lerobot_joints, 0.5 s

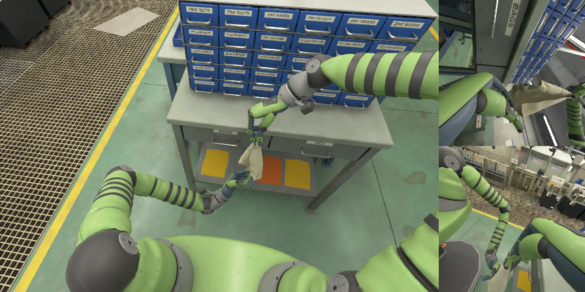R joints 25 31 50 115 -4 47 -58, 450 -49 1013, -24 1 -97, 3 100 0, 0, tips 16 33 146, 14 46 146, 7 36 68. L joints 45 109 26 97 -111 -73 95, 427 -56 787, -19 -68 71, -96 26 0, 19, tips 16 -17 147, 15 -66 144, 6 -36 77. Torso joints 452. Camera 44 11 1554, 56 9 -82, 15 -99 0
{"right_j1.pos": 25.1, "right_j2.pos": 30.7, "right_j3.pos": 50.3, "right_j4.pos": 114.8, "right_j5.pos": -4.0, "right_j6.pos": 47.1, "right_j7.pos": -57.6, "right_grip.pos": 0, "right_thumb_x.pos": 16.3, "right_thumb_y.pos": 33.5, "right_thumb_z.pos": 145.9, "right_index_x.pos": 14.3, "right_index_y.pos": 46.1, "right_index_z.pos": 146.0, "right_middle_x.pos": 6.7, "right_middle_y.pos": 36.1, "right_middle_z.pos": 68.5, "left_j1.pos": 45.2, "left_j2.pos": 109.3, "left_j3.pos": 26.0, "left_j4.pos": 97.2, "left_j5.pos": -111.4, "left_j6.pos": -73.3, "left_j7.pos": 94.6, "left_grip.pos": 16, "left_thumb_x.pos": 16.0, "left_thumb_y.pos": -16.5, "left_thumb_z.pos": 146.6, "left_index_x.pos": 15.4, "left_index_y.pos": -65.8, "left_index_z.pos": 144.2, "left_middle_x.pos": 6.1, "left_middle_y.pos": -36.0, "left_middle_z.pos": 76.6, "t1.pos": 452.2}

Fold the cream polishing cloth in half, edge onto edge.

{"right_j1.pos": 25.1, "right_j2.pos": 30.7, "right_j3.pos": 50.3, "right_j4.pos": 114.8, "right_j5.pos": -4.0, "right_j6.pos": 47.1, "right_j7.pos": -57.6, "right_grip.pos": 0, "right_thumb_x.pos": 15.2, "right_thumb_y.pos": 42.4, "right_thumb_z.pos": 145.8, "right_index_x.pos": 16.3, "right_index_y.pos": 33.6, "right_index_z.pos": 140.2, "right_middle_x.pos": 7.0, "right_middle_y.pos": 36.2, "right_middle_z.pos": 66.9, "left_j1.pos": 45.2, "left_j2.pos": 109.2, "left_j3.pos": 26.1, "left_j4.pos": 97.4, "left_j5.pos": -111.2, "left_j6.pos": -73.2, "left_j7.pos": 94.5, "left_grip.pos": 16, "left_thumb_x.pos": 15.1, "left_thumb_y.pos": -16.8, "left_thumb_z.pos": 146.3, "left_index_x.pos": 15.2, "left_index_y.pos": -65.5, "left_index_z.pos": 143.3, "left_middle_x.pos": 6.3, "left_middle_y.pos": -35.6, "left_middle_z.pos": 78.0, "t1.pos": 452.2}
